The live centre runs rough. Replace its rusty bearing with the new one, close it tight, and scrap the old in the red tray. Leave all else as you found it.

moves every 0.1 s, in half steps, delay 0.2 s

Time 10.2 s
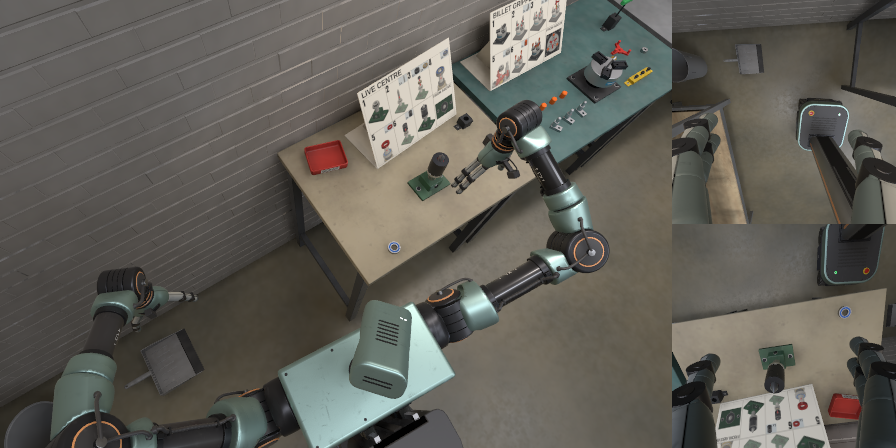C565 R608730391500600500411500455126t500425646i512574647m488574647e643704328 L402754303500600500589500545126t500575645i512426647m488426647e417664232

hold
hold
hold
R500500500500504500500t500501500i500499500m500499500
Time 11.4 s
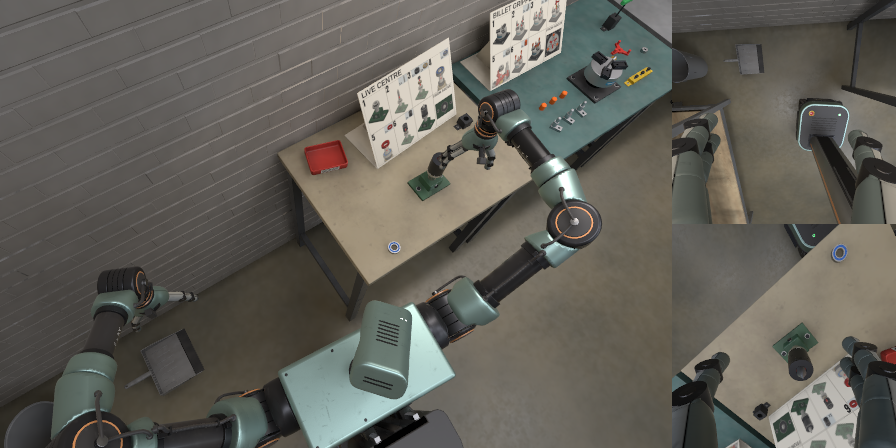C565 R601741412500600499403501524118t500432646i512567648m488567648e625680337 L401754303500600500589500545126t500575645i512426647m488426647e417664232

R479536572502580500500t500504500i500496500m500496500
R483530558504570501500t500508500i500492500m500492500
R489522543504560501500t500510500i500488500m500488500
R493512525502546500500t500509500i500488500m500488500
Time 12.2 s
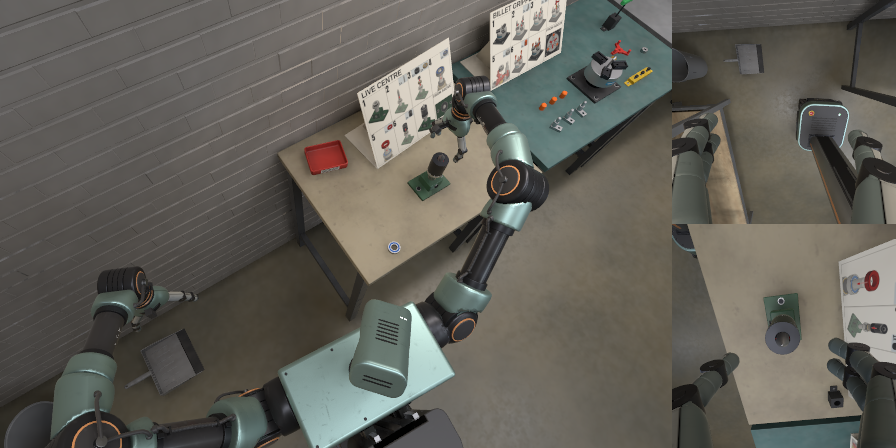C565 R595752432500600500452500588089t500446646i512552647m488552647e604680354 L401754303500600500589500545126t500575645i512426647m488426647e417664231

Rt500502500i500499500m500499500
Rt500499499i500505500m500505500
R501498496
R501496494
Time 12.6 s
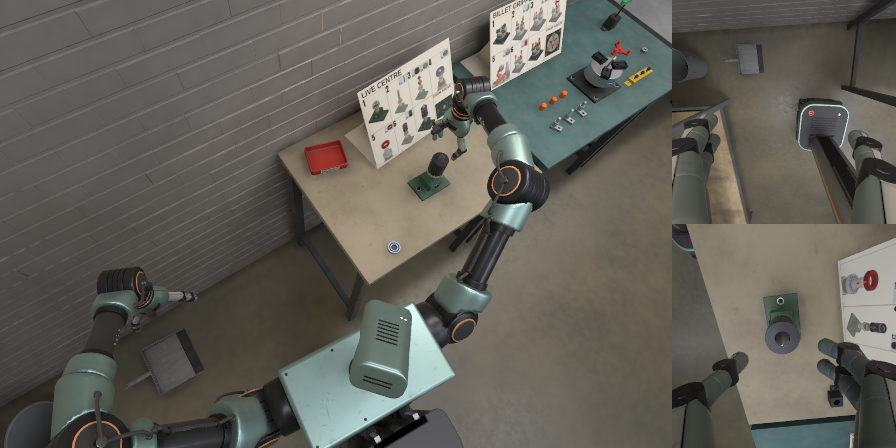C565 R595751432500600500452500588078t500451646i512546647m488546647e604680354 L401754303500600500589500545126t500575645i512426647m488426647e417664232

hold
hold
hold
R504518499t500503500i500497500m500497500
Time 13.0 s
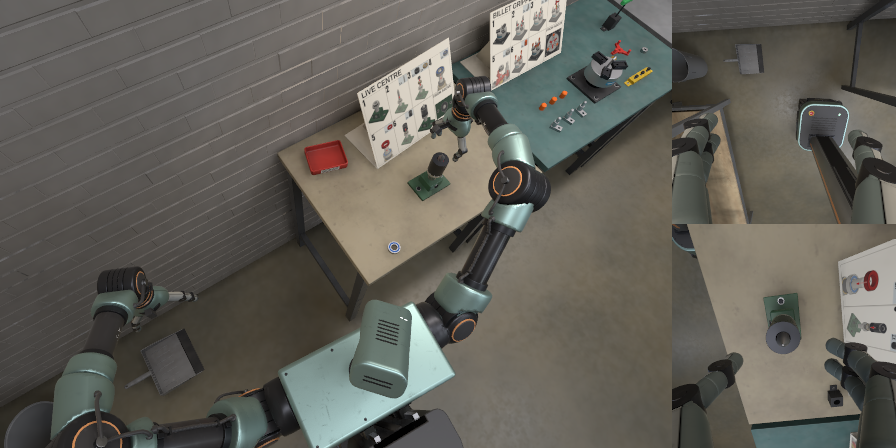C565 R595751432500600500452500588084t500449646i512550647m488550647e605680353 L401754303500600500589500545126t500575645i512426647m488426647e417664232

R506542497t500508500i500496500m500496500
R504564497t500504500i500497500m500497500
R504578499t500504500i500496500m500496500
R502578498t500515498i500488499m500488499
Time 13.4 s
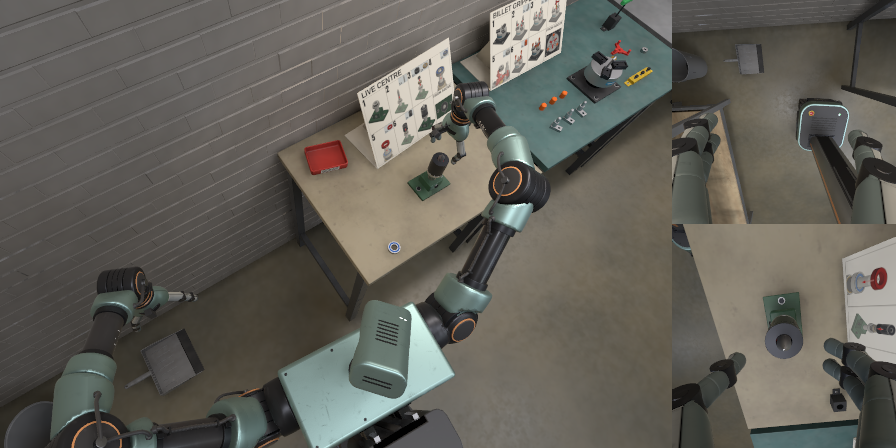C565 R596760432500600500452500588076t500454646i512547647m488547647e606683355 L401754303500600500589500545126t500575645i512426647m488426647e417664232

R500566498t500501500i500496500m500496500
R501548496t500501500i500498500m500498500
R501528496t500503500i500496500m500496500
R501514496t500512500i500488500m500488500
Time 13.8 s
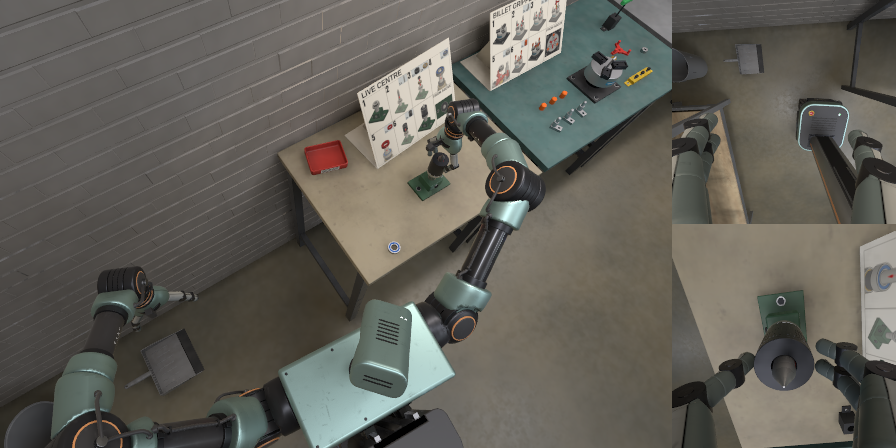C565 R596775432500600500452500588064t500459645i512541647m488541647e606688358 L401754304500600500589500545126t500575645i512426647m488426647e417664232

Rt500512500i500488500m500488500
R498500498t500506500i500489500m500489500
Rt500508498i500496499m500495499
Rt500522493i500486496m500486496
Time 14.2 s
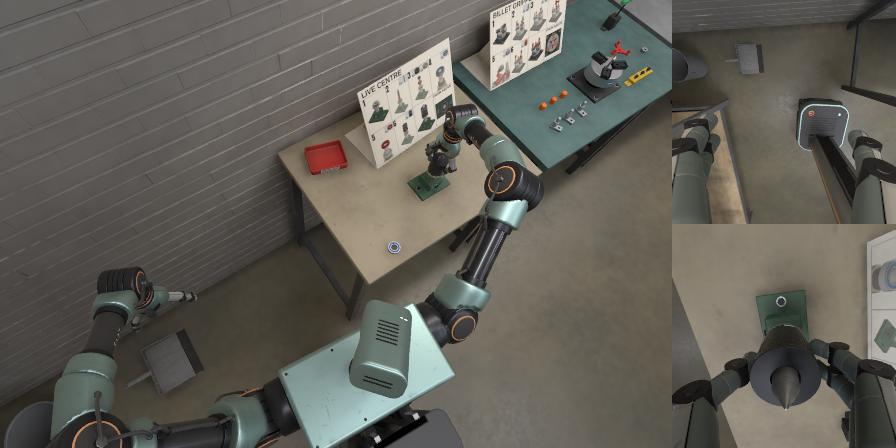C565 R596777432500600500452500588049t500467646i512532647m488533647e606689358 L401754303500600500589500545126t500575645i512426647m488426647e417664231

Rt500535486i500477492m500476492
R500498498500492500500t500534486i500476493
R500496498500454500500t500536485i500473492m500473492
R498496498500412500500
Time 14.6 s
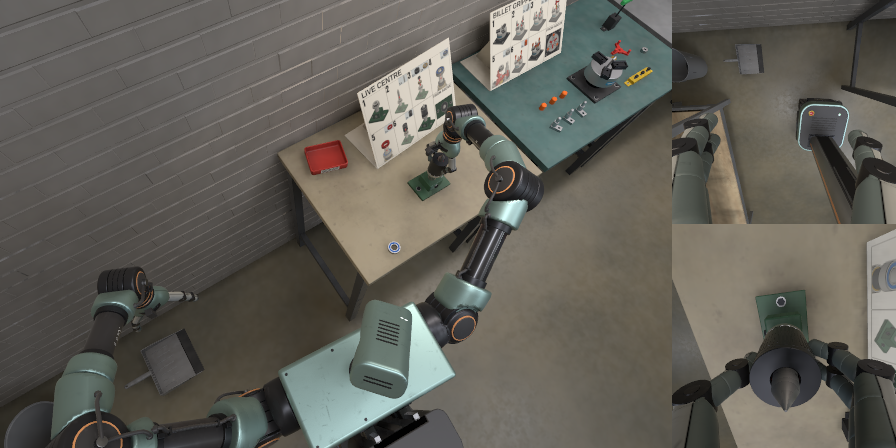C565 R596777432500600500450500587046t500468645i512531646m488532646e606689358 L402754303500600500589500545126t500575645i512426647m488426647e417664232

R498496498500390500500
R498496498500388500500
R498496498500386500500
R498496498500388500500
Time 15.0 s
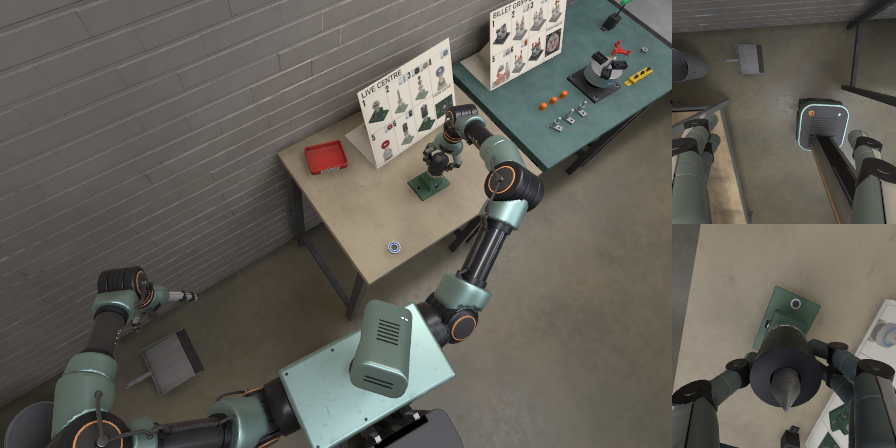C565 R597777432500600500405500531046t500469645i512531646m488531646e606689358 L402754303500600500589500545126t500575645i512426647m488426647e417664232

R499496496500388500500
R499496496500388500500
R499496496500386500500
R497496496500390500500
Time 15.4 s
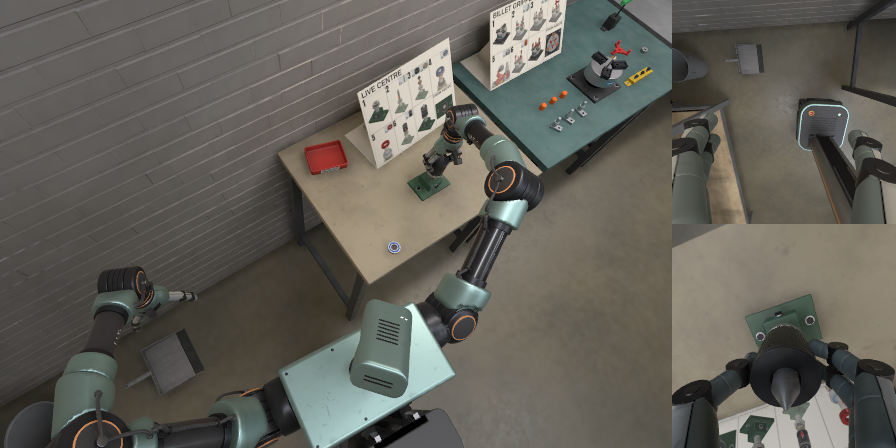C565 R597777432500600500409500460046t500469645i512531646m488531646e606689358 L402754304500600500589500545126t500575645i512426647m488426647e417664232

R497496496500388500500
R499496494500388500500
R499496494500388500500
R499496494500388500500
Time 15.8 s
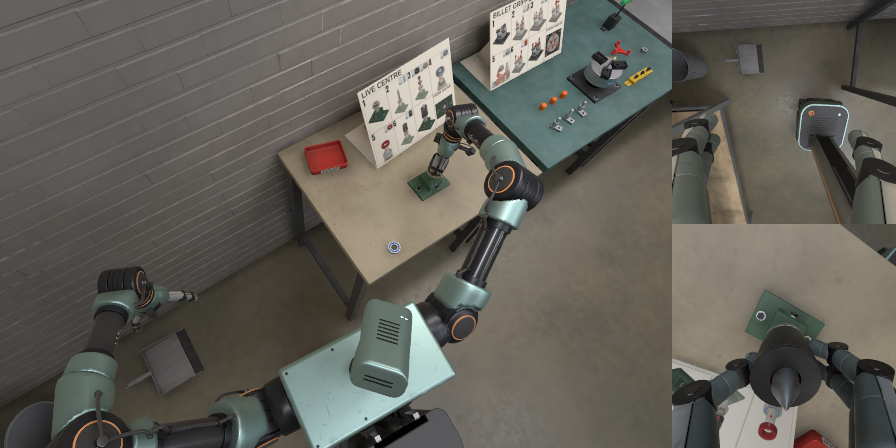C565 R596777432500600500468500405046t500469645i512531646m488531646e606689358 L402754304500600500589500545126t500575645i512426647m488426647e417664231

R499496494500388500500
R499496494500390500500
R501496494500388500500
R501496494500386500500
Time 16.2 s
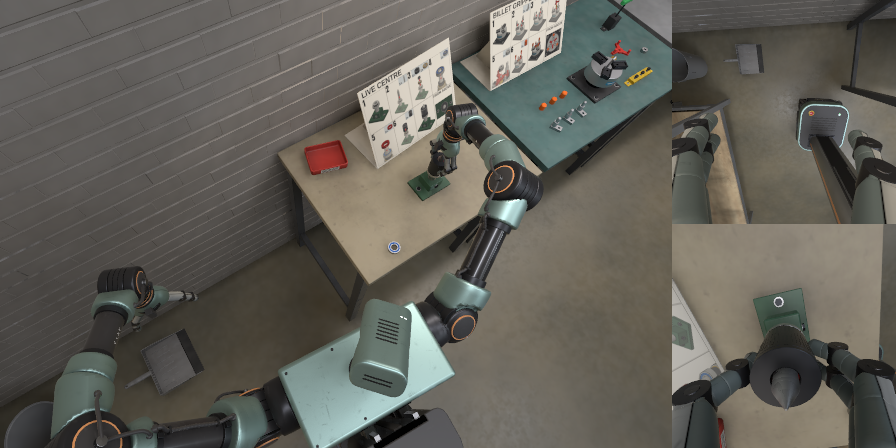C565 R596777432500600500557500418046t500469645i512531646m488531646e606689358 L401754304500600500589500545126t500575645i512426647m488426647e417664231

R501496494500388500500
R501496494500388500500
R502496496500388500500
R502496496500390500500
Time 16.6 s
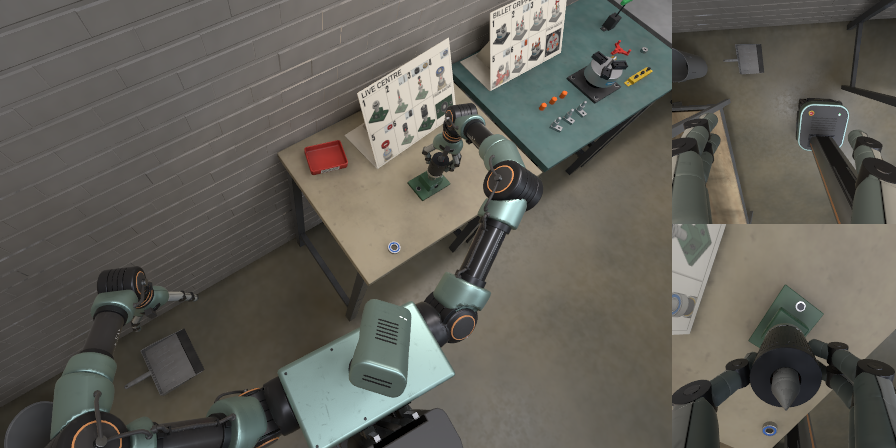C565 R596777432500600500599500489046t500469645i512531646m488531646e606689358 L401754303500600500589500545126t500575645i512426647m488426647e417664231

R502496496500388500500
R502496496500386500500
R502496496500390500500
R502496498500392502500t500528491i500479495m500479495
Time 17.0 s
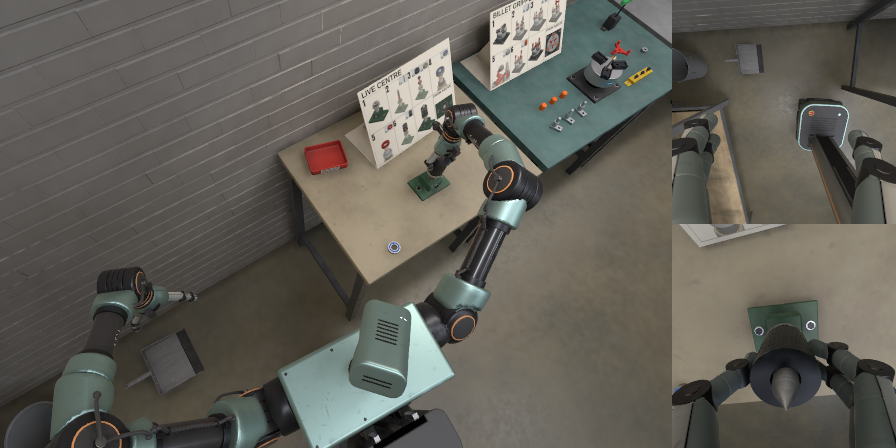C565 R596777432500600500575500567046t500469645i512531646m488531646e606689358 L401754303500600500589500545126t500575645i512426647m488426647e417664231

R502496498500406502500t500510498i500493499m500493499
R502496498500428500500t500499500i500501500m500501500
R500498498500458500500t500498500i500502500m500502500
R500498498t500498500i500503500m500503500
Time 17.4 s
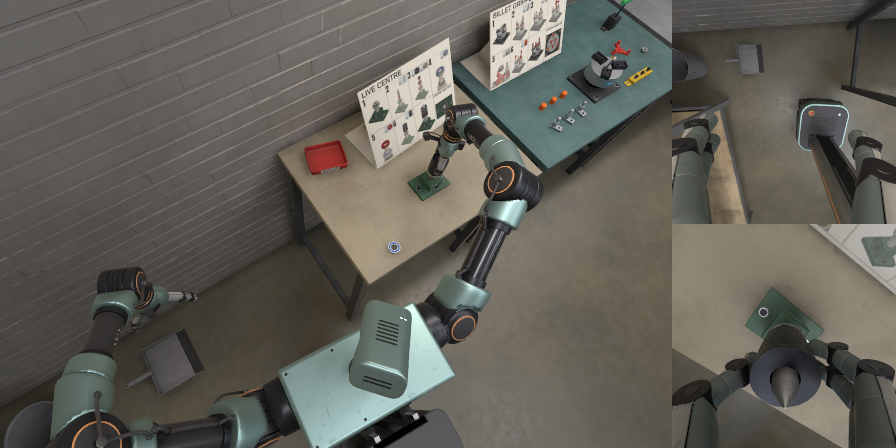C565 R596777432500600500521500598047t500468645i512532647m488532647e606689358 L401754303500600500589500545126t500575645i512426647m488426647e417664231

Rt500497500i500504500m500504500
Rt500496500m500504500
hold
R501498496500512500500m500501500
R501498496500552500500i500501500
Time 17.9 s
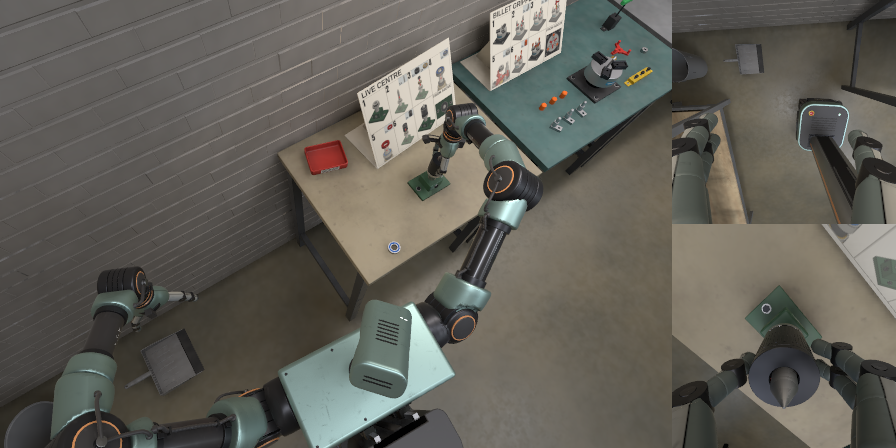C565 R596777432500600500509501600057t500462645i512536646m488537647e606689358 L401754303500600500589500545126t500575645i512426647m488426647e417664232

R500498498500590500500
R500498498500606500500
R500498498500612498500
R499496496500612498500
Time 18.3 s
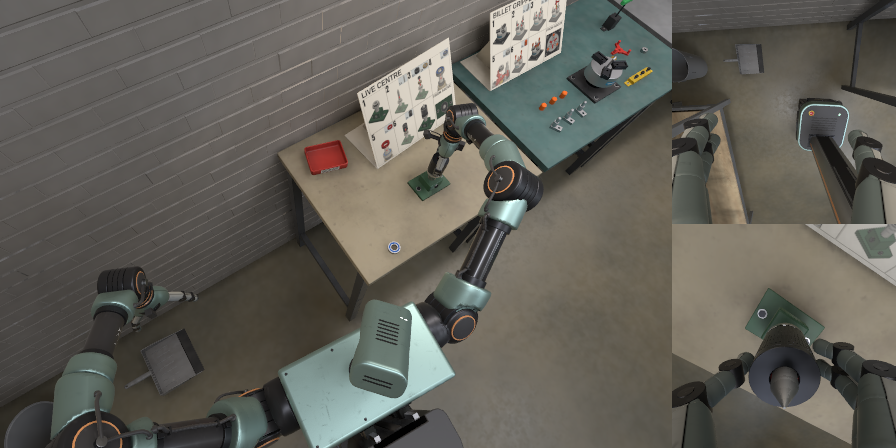C565 R596777432500600499553501585059t500461645i512537646m488537646e606689358 L401754303500600500589500545126t500575645i512426647m488426647e417664232

R499496496500610500500
R500498498502610500500
R500498498500610500500
R501498496500612500500
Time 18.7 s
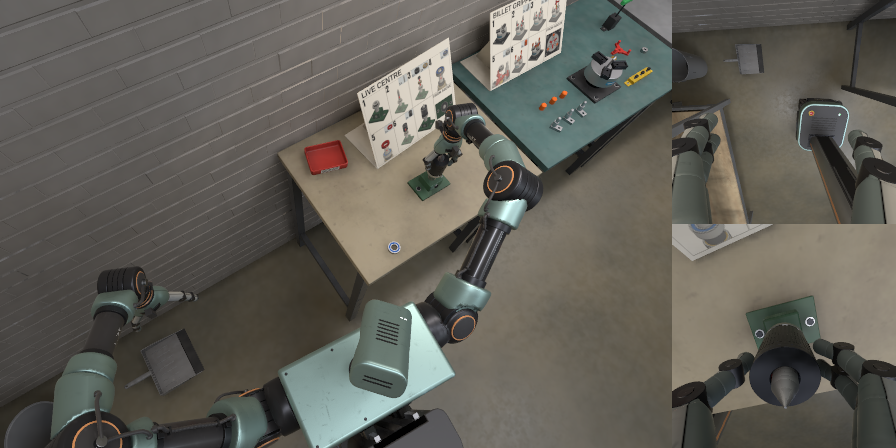C565 R596777432500600500598500518059t500461645i512537646m488537646e606689358 L401754303500600500589500545126t500575645i512426647m488426647e417664232

R500498498500608498500
R500498498500612500500
R498496498500612500500
R501496496500610500500
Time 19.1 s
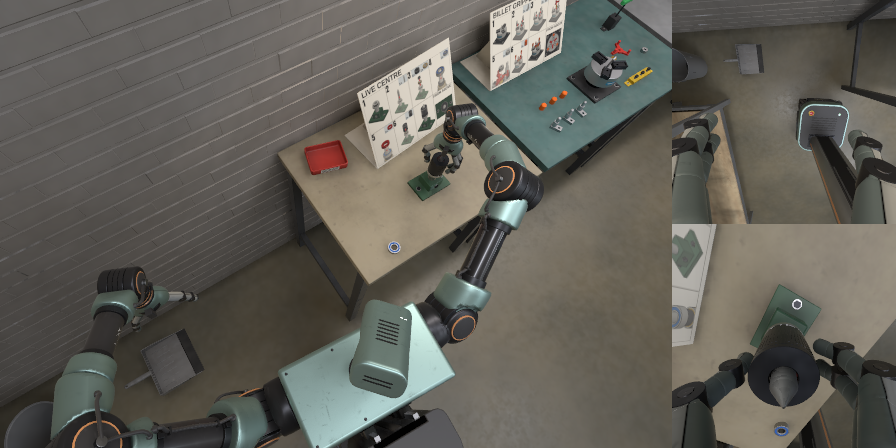C565 R596777432500600500579500439059t500461645i512537646m488537646e606689358 L401754303500600500589500545126t500575645i512426647m488426647e417664232

R501498496500612500500
R501498496500612500500
R500498498500610498500
R500498498500610500500
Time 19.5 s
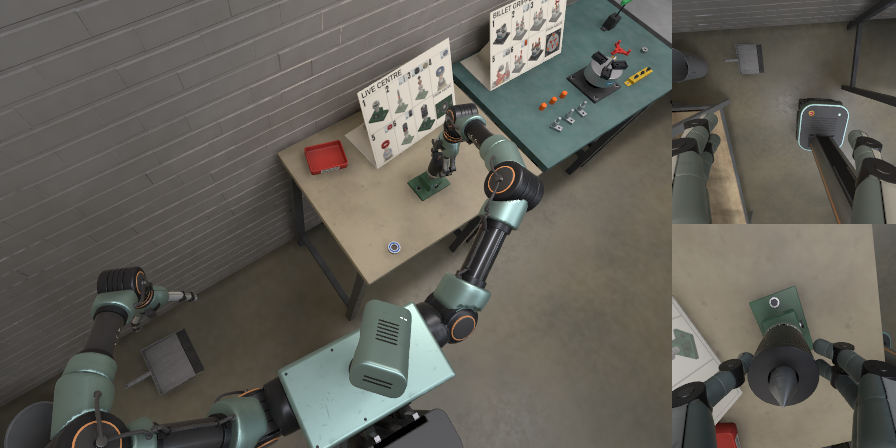C565 R596777432499600500507500400059t500461645i512537646m488537646e606689358 L401754303500600500589500545126t500575645i512426647m488426647e417664232

R498498498500612500500
R498498498500610500500
R501498496500612500500
R501496496500610500500
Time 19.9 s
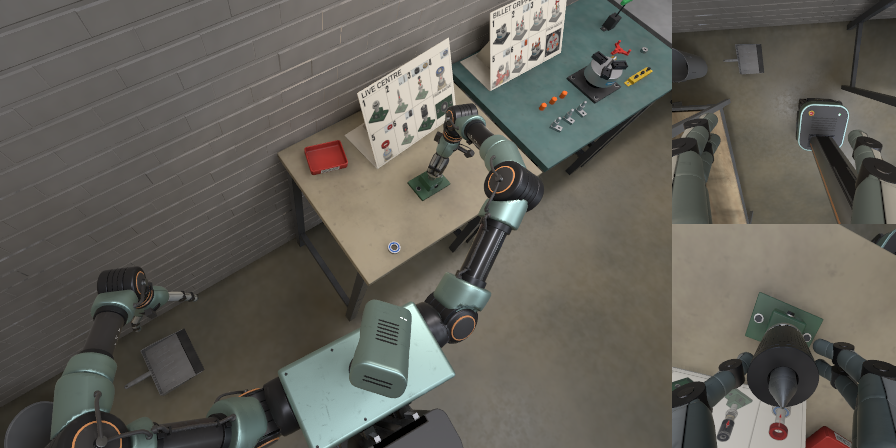C565 R596777432500600500431500427059t500461645i512537646m488537646e606689358 L401754303500600500589500545126t500575645i512426647m488426647e417664232

R500496498500610500500
R500498498500610500500
R500498498500610500500
R501498496500610500500
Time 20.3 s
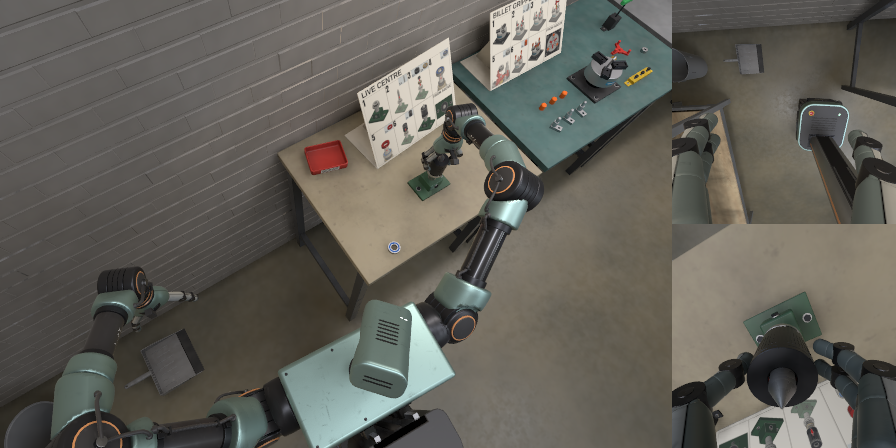C565 R596777432500600500400500502059t500461645i512537646m488537646e606689358 L401754303500600500589500545126t500575645i512426647m488426647e417664232

R501498496500602500500t500505500i500495500m500495500
R500498498500566500500t500504500i500498500m500497500
R500498498500528500500t500510499i500492499m500492499
Rt500522495i500483497m500483497
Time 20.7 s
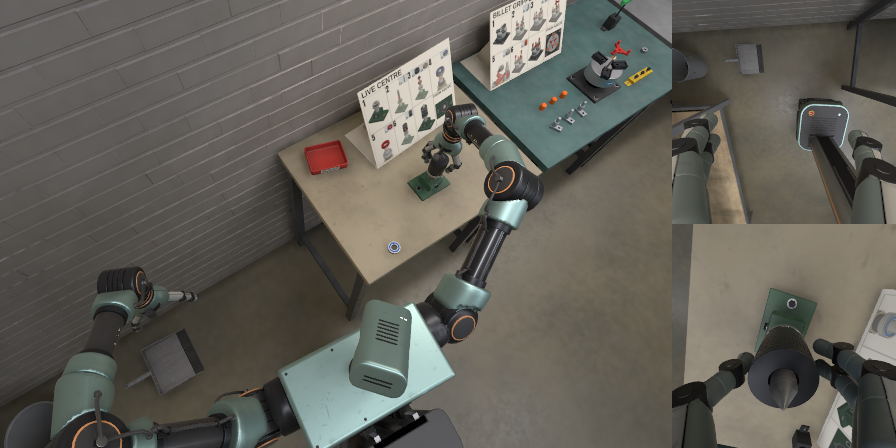C565 R596777432500600500429500571055t500463645i512535646m488535647e606689358 L401754303500600500589500545126t500575645i512426647m488426647e417664232

Rt500533488i500475493m500475493
R498496498t500534487i500475493m500475493
Rt500536486i500473492m500472492
R498496498500488500500
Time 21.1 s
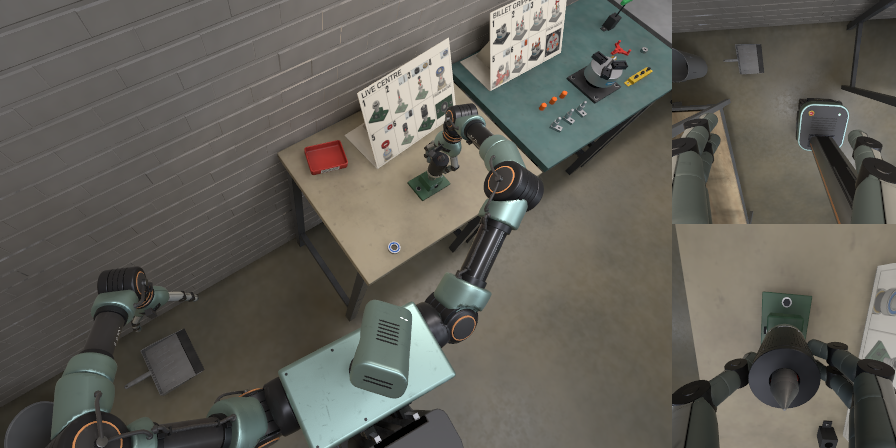C565 R596777432500600500434500575046t500468645i512531646m488531646e606689358 L402754303500600500589500545126t500575645i512426647m488426647e417664232

R498496498500448500500
R498496498500410500500
R498496498500394500500
R498496498500386500500
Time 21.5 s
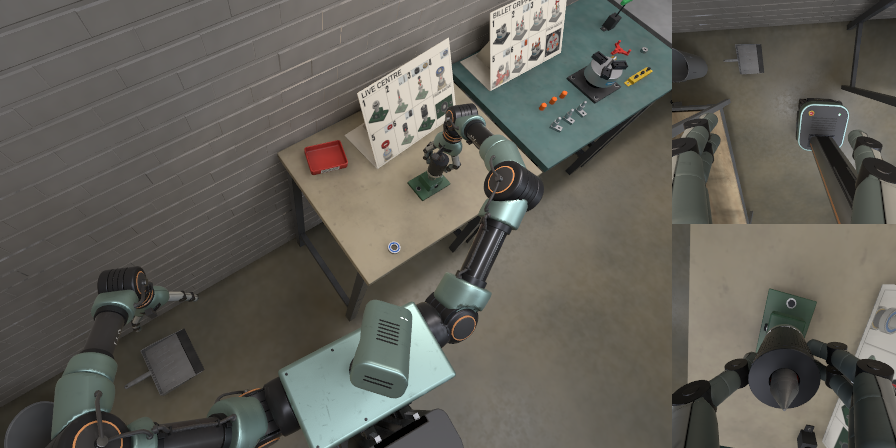C565 R596777432500600500412500548046t500468645i512530646m488531646e606689358 L402754303500600500589500545126t500575645i512426647m488426647e417664232

R498496498500386500500
R498496498500388500500
R496496498500388500500
R496496498500388500500
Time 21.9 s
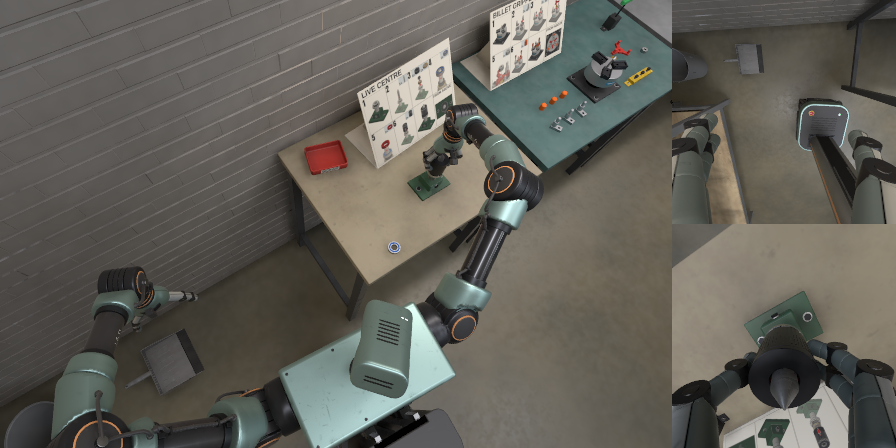C565 R596777432500600500406500467046t500468645i512530646m488531646e606689358 L402754303500600500589500545126t500575645i512426647m488426647e417664232

R496496498500388500500
R496496498500388500500
R497496496500388500500
R497496496500386502500
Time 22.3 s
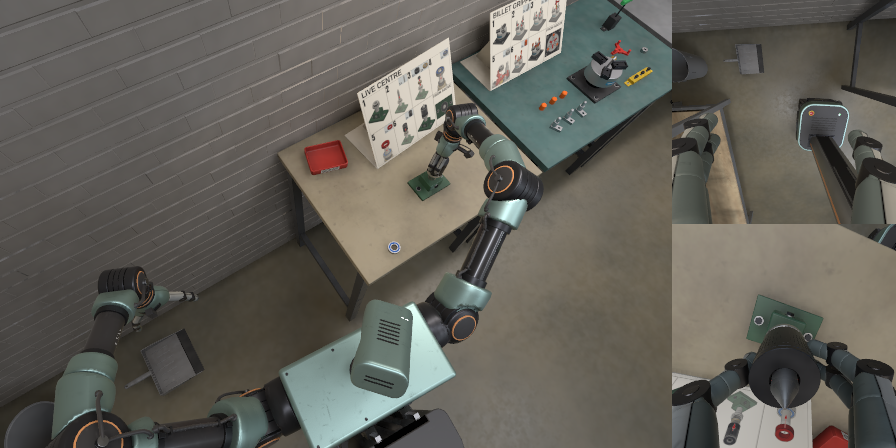C565 R596777432500600500461500408046t500468645i512530646m488531646e606689358 L402754303500600500589500545126t500575645i512426647m488426647e417664232

R497496496500388502500
R497496496500386500500
R497496496502388500500
R497496496500388500500
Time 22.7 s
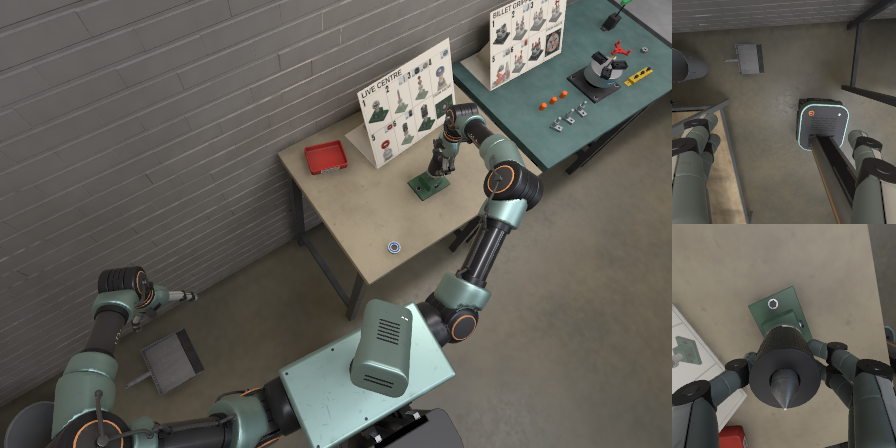C565 R596777432500600500542500409046t500468645i512530646m488531646e606689358 L402754304500600500589500545126t500575645i512426647m488426647e417664232

R497496494500388500500
R497496494500388500500
R499496494500386502500
R499496494500388502500
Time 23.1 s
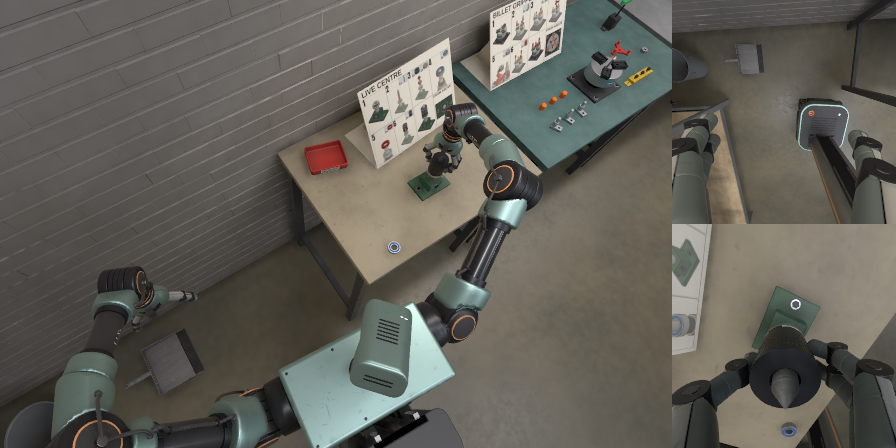C565 R596777432500600500596500471046t500468645i512531646m488531646e606688358 L402754304500600500589500545126t500575645i512426647m488426647e417664231

R499496494500390500500
R499496496500388500500
R499496496500388502500
R499496496500388502500
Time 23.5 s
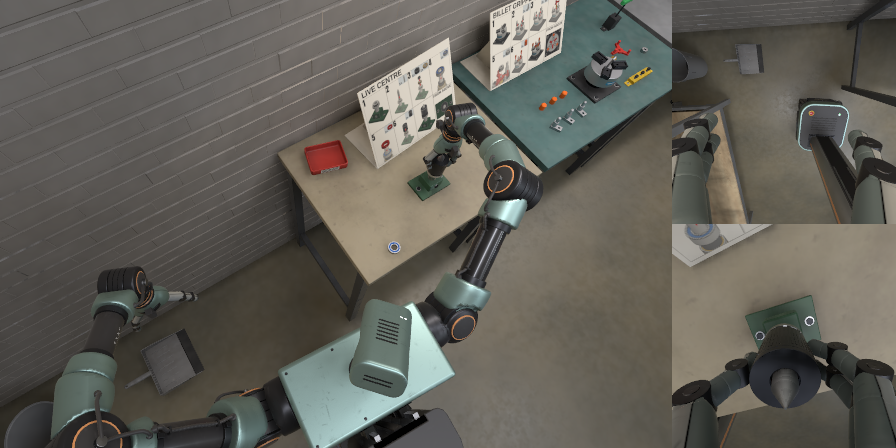C565 R596777432500600500586500551046t500468645i512531646m488531646e606688358 L401754303500600500589500545126t500575645i512426647m488426647e417664231

R501496496500390500500
R501496496500398500500t500525492i500480495m500479495
R501496496500434500500t500508498i500494499m500494499
R500496498500472502500t500499500i500501500m500501500
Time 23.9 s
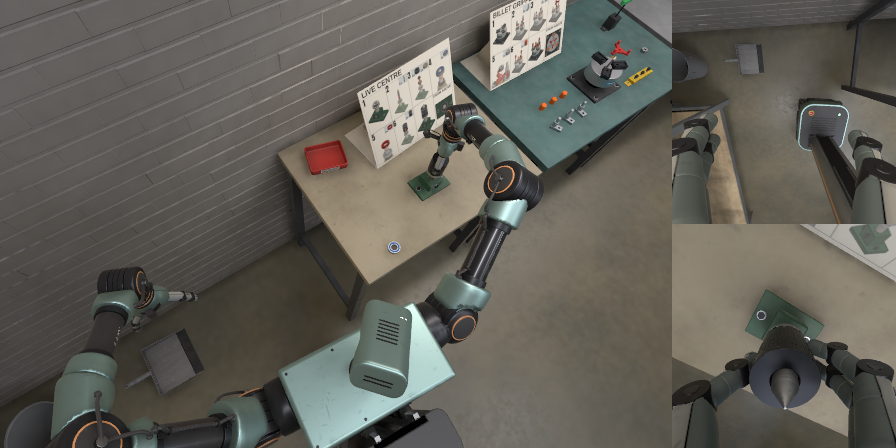C565 R596776432500600500522500598046t500468645i512531646m488531646e606688358 L401754303500600500589500545126t500575645i512426647m488426647e417664231

Rt500498500i500502500m500502500
Rt500498500i500503500m500503500
Rt500497500i500505500m500504500
Rt500496500m500504500
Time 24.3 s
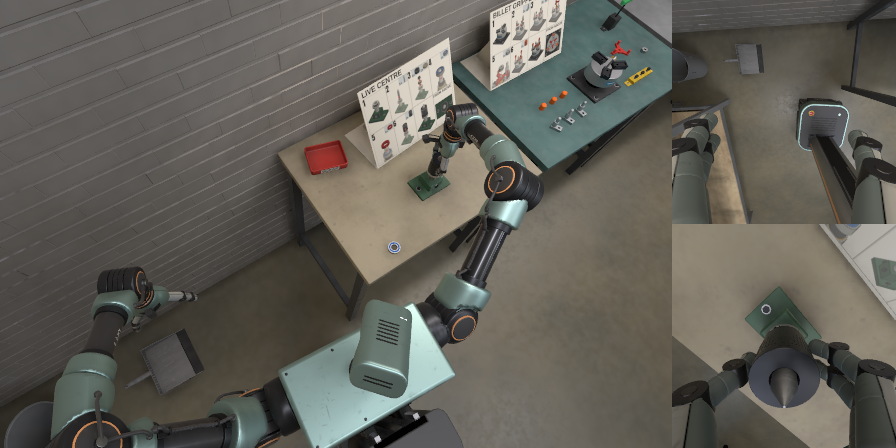C565 R596776432499600500509500600052t500465645i512533646m488534647e606689358 L401754303500600500589500545126t500575645i512426647m488426647e417664231

R501498496t500497500
R501498496500512500500t500499500
R501498496500554500500
R500498498500594500500
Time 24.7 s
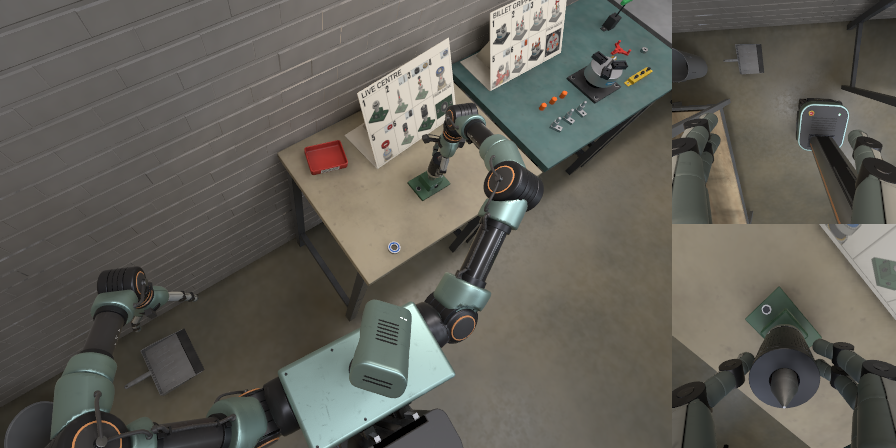C565 R596776432500600500513500599059t500461645i512537646m488537647e606689358 L401754303500600500589500545126t500575645i512426647m488426647e417664232

R500498498500610498500
R500498498500610498500
R499498496500610500500
R499498496500610500500
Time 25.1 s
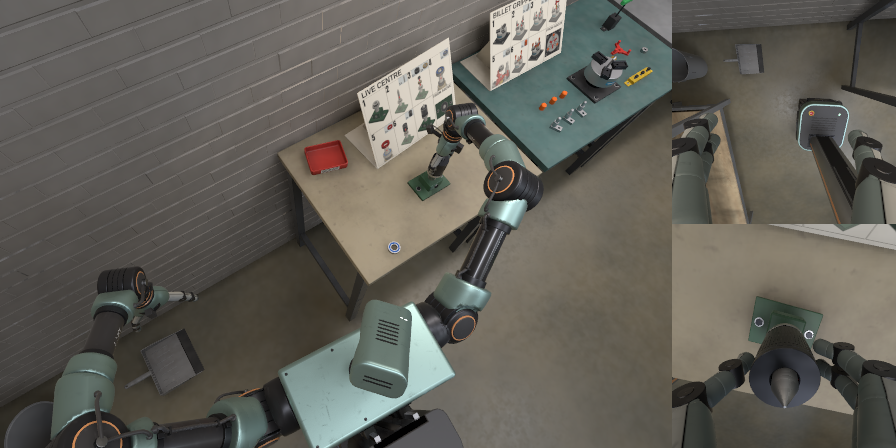C565 R596776432500600500578500563059t500461645i512537646m488537647e606689358 L401754303500600500589500545126t500575645i512426647m488426647e417664232

R501496496500610500500
R500496498500612500500
R500498498500610500500
R500498498500612500500
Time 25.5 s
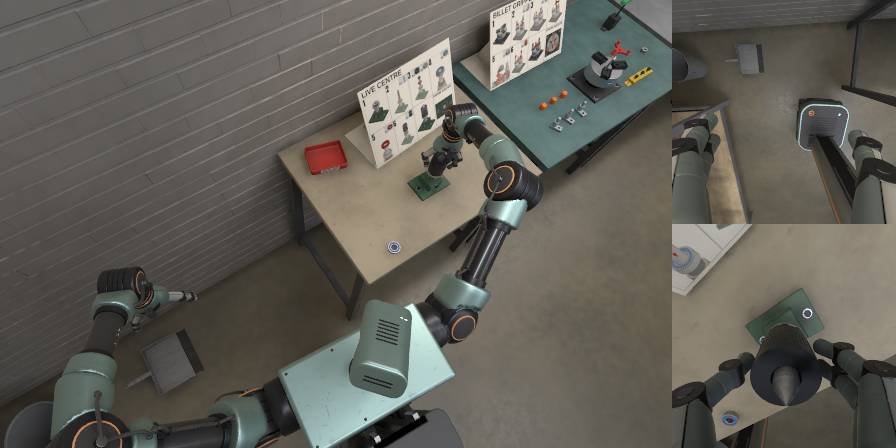C565 R596776432500600500599500485059t500461645i512537646m488537647e606688358 L401754303500600500589500545126t500575645i512426647m488426647e417664232

R500498498500610500500
R501498496500610498500
R501498496500610498500
R500496498500612500500
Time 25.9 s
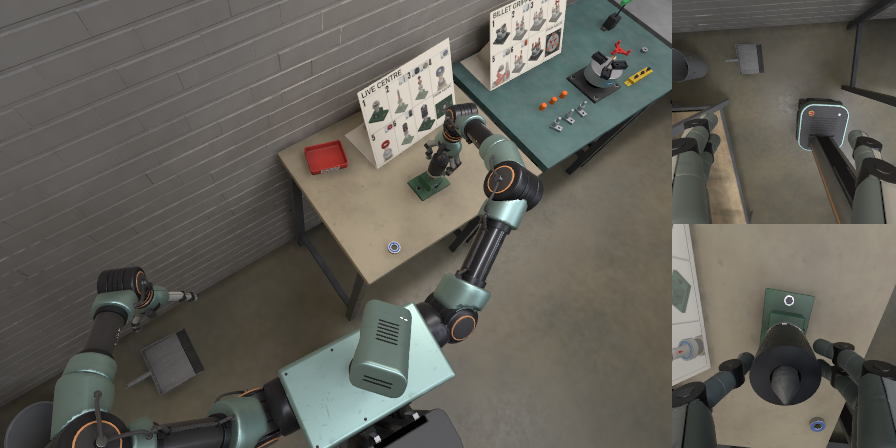C565 R596776432500600500555500417059t500461645i512537646m488537647e606689358 L401754303500600500589500545126t500575645i512426647m488426647e417664232

R500496498500612500500
R501498496500610500500
R501498496500612500500
R500498498500610500500
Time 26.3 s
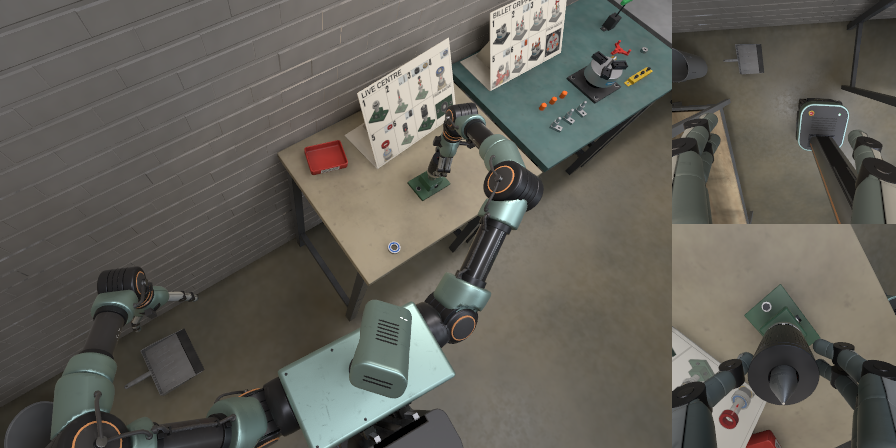C565 R596776432500600500475500403059t500461645i512537646m488537647e606688358 L401754303500600500589500545126t500575645i512426647m488426647e417664232

R500498498500612500500
R500498498500610500500
R501498496500610500500
R501498496500612500500
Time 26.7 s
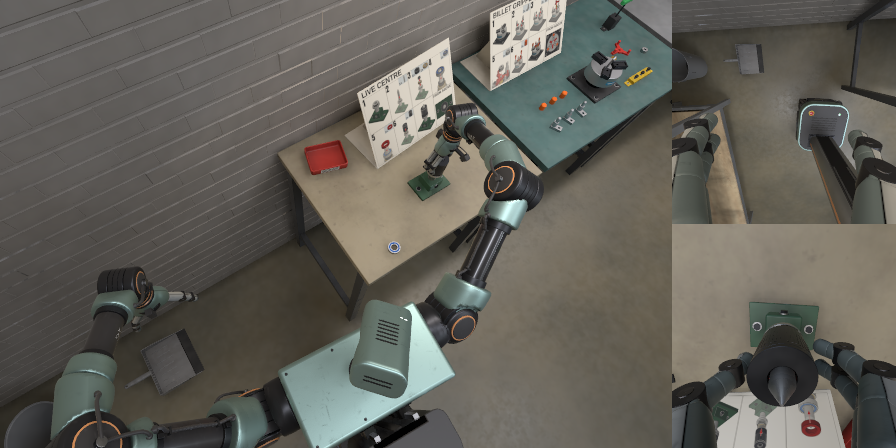C565 R596776432500600500412500453059t500461645i512537646m488537647e606689358 L401754303500600500589500545126t500575645i512426647m488426647e417664232

R500498498500610500500
R500496498500612500500
R500496498500608500500
R501498496500600500500t500506500i500494500m500494500
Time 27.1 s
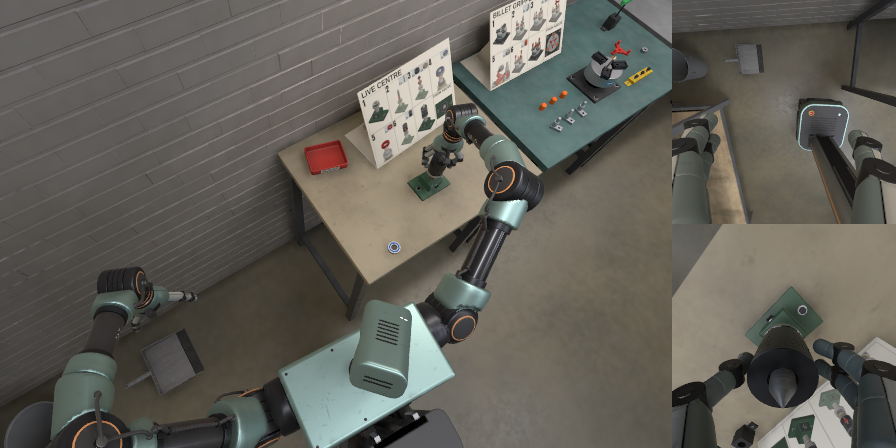C565 R596776432500600500406500534059t500461645i512537646m488537647e606689358 L401754303500600500589500545126t500575645i512426647m488426647e417664232

R501498496500564500500t500501500i500499500m500499500
R500498498500526500500t500511499i500491499m500491499
Rt500523494i500483496m500482496
Rt500535487i500473492m500473492
